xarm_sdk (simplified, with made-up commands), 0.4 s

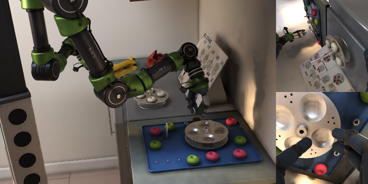R 553 -258 970, 0 0 -100, -12 99 0, 30, tips 0 -24 145, 12 23 146, -12 23 146. L 345 298 986, 18 -92 -35, 30 39 -87, 126, tips 0 75 145, 12 -74 147, -12 -74 147. Base. Camera -230 -1378 1704, 38 82 -42, 89 -45 -7
right.set_servo_cartesian([552.8, -258.2, 970.1, 179.8, -0.2, -173.3])
right.set_gripper_position(201)
right.move_thumb(0.0, -24.1, 145.3)
right.move_index(11.5, 22.9, 146.5)
right.move_middle(-11.5, 22.8, 146.2)
left.set_servo_cartesian([345.1, 298.4, 985.6, -111.9, 20.2, -176.9])
left.set_gripper_position(850)
left.move_thumb(0.0, 75.2, 145.4)
left.move_index(11.5, -74.1, 146.5)
left.move_middle(-11.5, -74.1, 146.5)
base.move(0.0, 0.0, 0.0)

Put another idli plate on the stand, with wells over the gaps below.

right.set_servo_cartesian([559.7, -301.4, 939.3, 180.3, 0.3, -176.5])
right.set_gripper_position(203)
right.move_thumb(0.0, -24.1, 145.5)
right.move_index(11.5, 23.4, 146.3)
right.move_middle(-11.5, 22.3, 146.2)
left.set_servo_cartesian([345.1, 298.3, 985.7, -111.9, 20.3, -176.9])
